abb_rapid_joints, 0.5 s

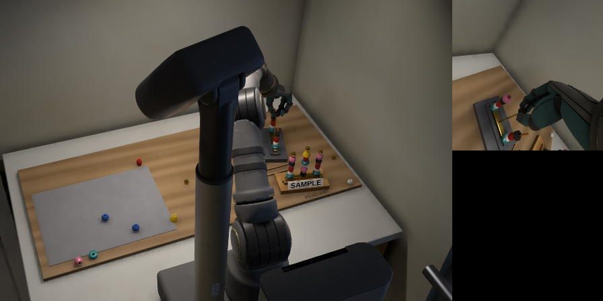R joints 6 43 -24 74 -22 49 74, 544 -285 142, -1 -1 -100, 12 -99 1, 10, tips 13 28 104, 20 50 105, 6 52 105. Torso joints 583. Base. Camera -589 386 1160, 68 -31 -67, -38 -92 5
MoveAbsJ [6.0,43.3,-24.0,73.7,-22.0,49.0,73.8], vmax, fine, tool0;
g_MoveTo 10.0;
Set_thumb [13.5,28.5,103.6];
Set_index [19.8,50.4,105.0];
Set_middle [5.6,51.7,104.9];
Set_torso [583.1];
Set_base [0.0,0.0,0.0];

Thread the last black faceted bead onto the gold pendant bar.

MoveAbsJ [5.0,48.4,-24.7,76.1,-22.4,42.9,78.2], vmax, fine, tool0;
g_MoveTo 0.0;
Set_thumb [14.4,39.2,99.8];
Set_index [19.0,45.8,103.4];
Set_middle [5.2,44.7,101.9];
Set_base [-0.2,0.0,0.0];
